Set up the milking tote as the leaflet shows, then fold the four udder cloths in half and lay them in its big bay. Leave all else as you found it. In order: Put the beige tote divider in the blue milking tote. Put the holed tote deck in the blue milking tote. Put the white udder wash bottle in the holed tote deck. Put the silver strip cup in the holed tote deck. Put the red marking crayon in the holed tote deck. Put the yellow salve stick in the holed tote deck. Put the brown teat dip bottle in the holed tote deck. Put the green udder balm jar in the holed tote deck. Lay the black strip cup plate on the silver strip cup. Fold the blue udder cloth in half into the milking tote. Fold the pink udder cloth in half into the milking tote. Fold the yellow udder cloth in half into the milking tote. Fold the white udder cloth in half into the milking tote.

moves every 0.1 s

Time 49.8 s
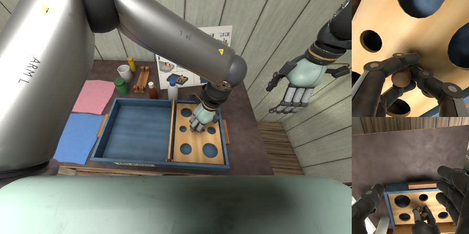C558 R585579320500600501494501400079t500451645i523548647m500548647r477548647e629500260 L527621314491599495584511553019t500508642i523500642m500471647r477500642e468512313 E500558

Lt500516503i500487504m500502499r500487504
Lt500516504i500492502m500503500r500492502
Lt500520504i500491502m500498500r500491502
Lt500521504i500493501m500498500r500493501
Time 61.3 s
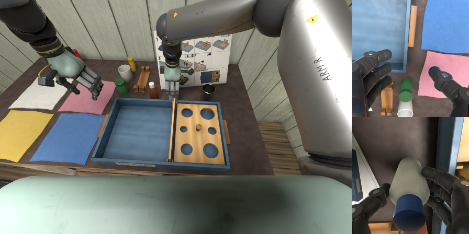C558 R498617369500600500495500400054t500463645i523524647m500534647r477523647e549516318 L420581330498600499400498506055t500537645i523465647m500464647r477465647e378499272 E500558

R501491499i500501500r500495500
R501483499t500505499i500497499m500498499r500499499
R502475499t500513497i500492498m500494499r500496498
R504464499t500520495i500488496m500490498r500493497
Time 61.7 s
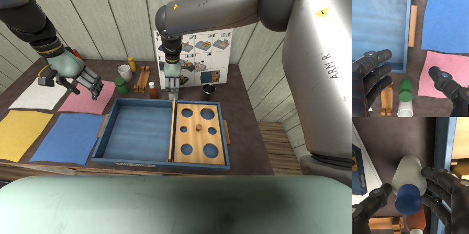C558 R498611369500600500495500400049t500465645i523523647m500532646r477520646e549513317 L420581330498600499400498506055t500537645i523465647m500464647r477465647e378499272 E500558

R507454498t500520495i500488497m500490498r500490497
R509452494t500516496i500491498m500490499r500490498
R511456487t500494503i500504502m500502501r500504502
R515470474t500494504i500503503m500501502r500503503e521476486
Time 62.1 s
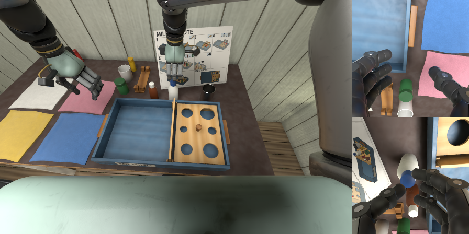C558 R501592366500600501495501400022t500483641i523512644m500522645r477511644e553501311 L420581330498600499400498506055t500537645i523465647m500464647r477465647e378499272 E500558

R519483463t500496504i500501503m500499502r500500503
R521494456r500497501
R521500454t500503501i500495500m500496500r500495500
R520504455t500504501i500494500m500495500r500494500
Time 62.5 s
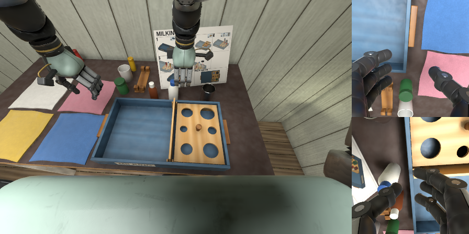C558 R509588349500600501495501400026t500479645i523513647m500522647r477512647e569494306 L420580331498600499400498506055t500537645i523465647m500464647r477465647e377499272 E500558

R517507459t500505500i500494500m500495500
R513513470t500505500i500495500m500495500r500494500
R508517484t500506500i500495500m500495500e508505502
R505520493t500505500m500495500
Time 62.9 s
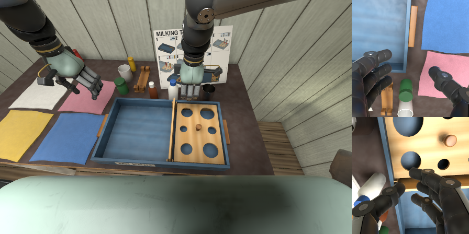C558 R514593336500600501495501400015t500484645i523507647m500516647r477506647e579495305 L420581331498600499400498506055t500537645i523465647m500464647r477465647e377499273 E500558

R502520498t500505500m500495500r500498500
R501516499t500506500m500495500
R501510499t500505500m500495500
R501504499t500505500m500495500
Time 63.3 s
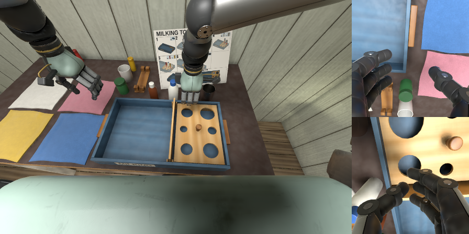C558 R515600336500600500495500400003t500490645i523504647m500511647r477504647e579499308 L420581331498600499400498506055t500537645i523465647m500464647r477465647e377499272 E500558

Rt500505500m500494500
Rt500503499i500498499m500498499r500499499
Rt500509496i500495498m500495498r500495498
Rt500513493i500493497m500493497r500493497
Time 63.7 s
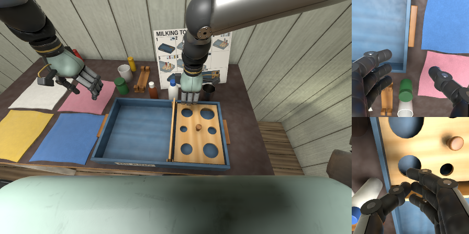C558 R515601336500600500495500400000t500493645i523503646m500508647r477503646e579499308 L420581331498600499400498506055t500537645i523465647m500464647r477465647e377499272 E500558

Rt500517490i500492496m500490495r500492496
R500498501t500511494i500497498m500492497r500497498
R499497503t500502499i500504501m500495498r500504501
R497496507t500491502i500513503m500500499r500513503
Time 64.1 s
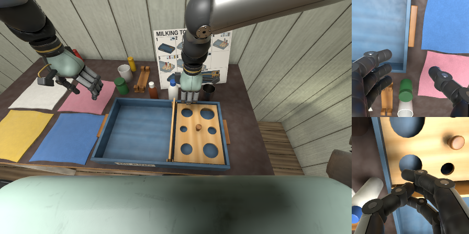C558 R514600337500600500495500400000t500497643i523498644m500510647r477498644e578499308 L420581331498600499400498506055t500537645i523465647m500464647r477465647e377499272 E500558

R495494510t500494502i500509503m500497499r500509503
R494493511t500493502i500509502m500501500r500509502
R494492511t500497501i500504501m500501500r500504501
R495492511t500494500i500506500m500504500r500506500
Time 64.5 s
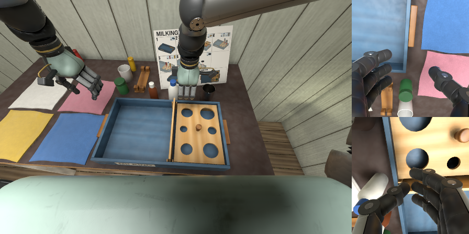C558 R511597342500600500495500400002t500490645i523509647m500509647r477509647e574498308 L420581331498600499400498506055t500537645i523465647m500464647r477465647e378499272 E500558

R495493512t500498500i500501500m500501500r500501500
R495494511t500496500i500504500m500503500r500504500
R495494511t500498500i500501500m500501500r500502500
R495495512t500495500i500505500m500505500r500505500
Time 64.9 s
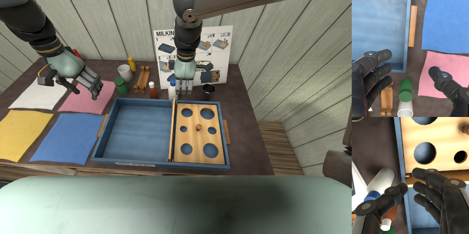C558 R509595347500600500495500400008t500486645i523512646m500512647r477512646e570498309 L420581331498600499400498506055t500537645i523465647m500464647r477465647e377499272 E500558

R495495512t500498500i500501500m500501500r500501500
R493496515t500496500i500504500m500504500r500504500
R491497520t500498500i500502500m500501500r500501500
R487500526t500495500i500505500m500505500r500505500
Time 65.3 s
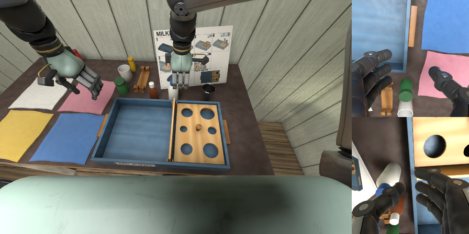C558 R505593355500600500495500400015t500483645i523515646m500515647r477515646e564499310 L420581331498600499400498506055t500537645i523465647m500464647r477465647e377499273 E500558

R484502530t500499500i500501500m500501500r500501500
R484507529t500496500i500504500m500504500r500504500
R487512525t500499500i500501500m500502500r500501500
R493519515t500495500i500505500m500505500r500505500e481515506
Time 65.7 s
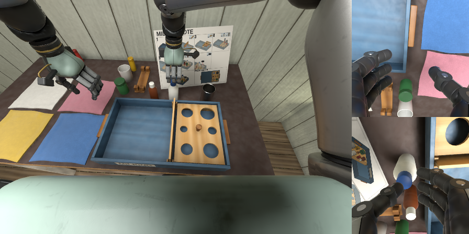C558 R499597367500600500495500400021t500480645i523519646m500518647r477518646e550505313 L420581330498600499400498506055t500537645i523465647m500464647r477465647e378499272 E500558

R498526506t500499500i500501500m500501500r500501500
R501529500t500496500i500504500m500504500r500504500
R502530499t500499500i500501500m500501500r500501500
R501531499t500496499i500504500m500503499r500505500
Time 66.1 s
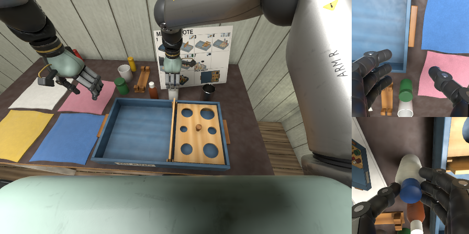C558 R498609369500600500495500400031t500476645i523522647m500524647r477521647e549512316 L420581330498600499400498506055t500537645i523465647m500464647r477465647e378499273 E500558

R501530499t500498499i500501500m500499499r500502500
R501532498t500496500i500505500m500497499r500505500
R502532498t500495500i500508500m500498500r500507500
R502531499t500492500i500512500m500502501r500512500 L501501504500500500500
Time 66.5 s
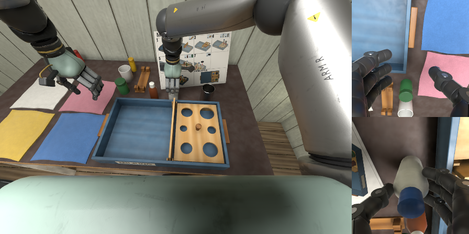C558 R498617371500600501495501400050t500466645i523527646m500533646r477527646e548517320 L420581331498600499400498506055t500537645i523465647m500464647r477465647e378500275 E500558

Rt500492500i500513500m500504501r500513500
R501497498t500489500i500511500m500508500r500511500
Ri500509500m500511500r500509500 L501496494
Rt500495500
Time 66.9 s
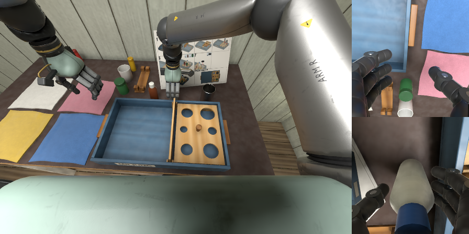C558 R498620369500600500495500400066t500457645i523540646m500541647r477540647e549518319 L420580330498600499400498506055t500537645i523465647m500464647r477465647e377499272 E500558

Rm500503500
Rt500505500i500495500m500495500r500495500
Ri500495500m500495500r500495500
Rt500505500i500495500m500495500r500495500
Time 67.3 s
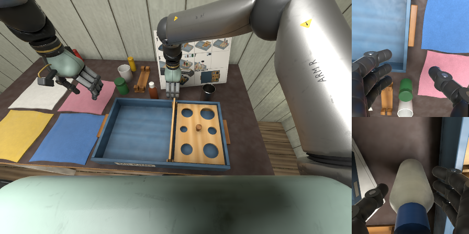C558 R498620369500600500495500400065t500458645i523539646m500541647r477539647e549518319 L420581331498600499400498506055t500537645i523465647m500464647r477465647e377499272 E500558

Rt500505500i500495500m500495500r500495500
Rt500505500i500495500m500495500r500495500
Rt500505500i500495500m500495500r500495500
Rt500505500i500495500m500495500r500495500
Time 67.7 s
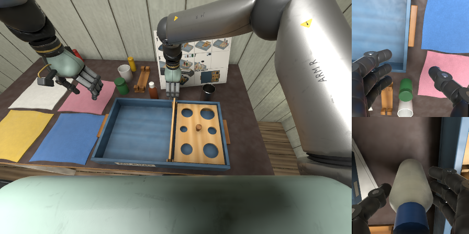C558 R498620369500600500495500400055t500463645i523534646m500536647r477534647e549518319 L420581331498600499400498506055t500537645i523465647m500464647r477465647e377499272 E500558

Rt500505500i500495500m500495500r500495500
Rt500505500i500495500m500499500r500495500
Rt500501500i500495500r500495500
Ri500495500r500495500
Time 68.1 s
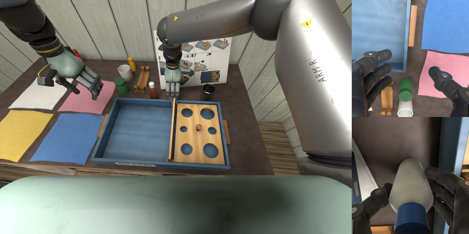C558 R498620369500600500495500400051t500466645i523529646m500535647r477528647e549518319 L420581331498600499400498506055t500537645i523465647m500464647r477465647e377499272 E500558

Rt500499500i500495500r500495500
Ri500495500r500495500
Ri500499500r500500499
Rt500513497i500495499m500494499r500495498
R501499499t500526493i500489497m500487498r500489497
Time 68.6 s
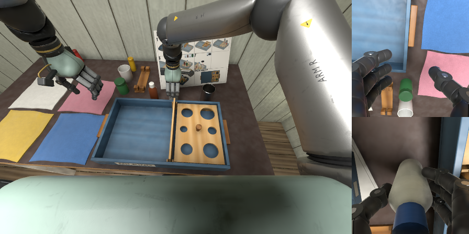C558 R498620369500600500495500400051t500466645i523525647m500534647r477525646e549518319 L420581331498600499400498506055t500537645i523465647m500464647r477465647e377499272 E500558

R501497499t500534487i500484495m500482496r500483495
R501494498i500483495m500482496r500483495
R500492498t500532488i500482494m500480496r500482495
R501491498i500481494
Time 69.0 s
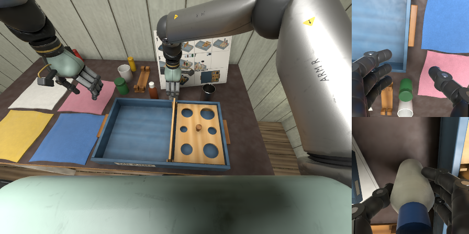C558 R498619369500600500495500400047t500469644i523525647m500534647r477525646e549517318 L420581330498600499400498506055t500537645i523465647m500464647r477465647e377499272 E500558

R501490499m500479495
R501490499
R501490499
R501492498
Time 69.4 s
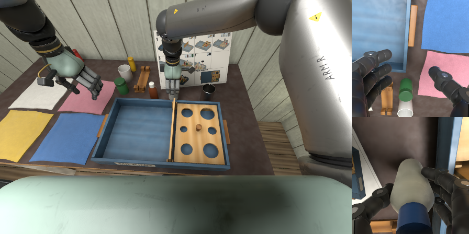C558 R498615369500600500495500400047t500469644i523524647m500534647r477524646e549515318 L420581330498600499400498506055t500537645i523465647m500464647r477465647e377499272 E500558

R501494499
R501496499
hold
hold
hold
